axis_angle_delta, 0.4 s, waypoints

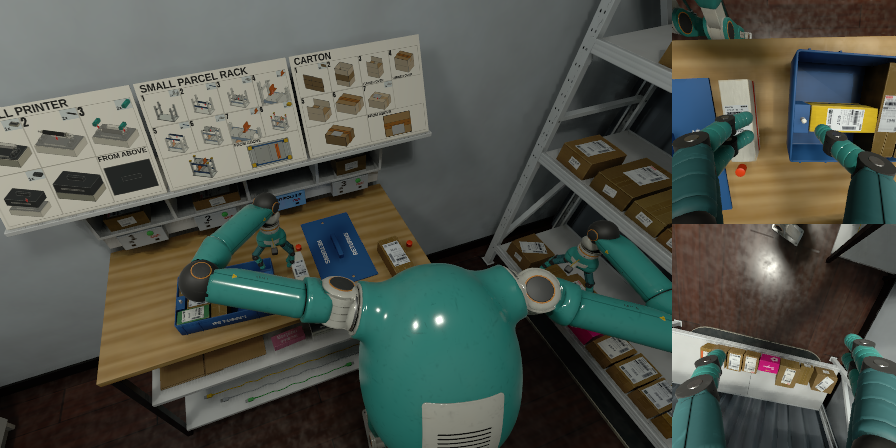R 199 -520 71, 0 0 -100, 87 50 0, 126, tips 0 -75 146, 12 74 147, -12 74 147. L 345 415 137, -16 4 -99, -12 99 6, 67, tips 0 43 145, 12 -42 147, -12 -42 147. Base. Camera -365 265 1084, 67 -5 -74, -11 -99 -3

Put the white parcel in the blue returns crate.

right index: 0.0 0.0 0.0; middle: 0.0 0.0 0.0
left position: 3.0 -7.3 -5.9; rotation: 0.19 -0.71 0.68 6.4; gripper: 6.8; thumb: 0.0 0.0 0.0; index: 0.0 0.0 0.0; middle: 0.0 0.0 0.0
base: 0.0 0.0 0.0
